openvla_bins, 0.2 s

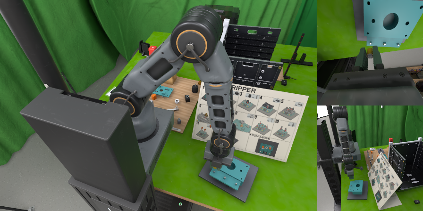R 219 223 780, 7 70 71, 93 21 -30, 17. Base. Camera 851, -7 -70 -71

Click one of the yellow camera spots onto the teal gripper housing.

129 140 140 128 128 128 0 128 128 128
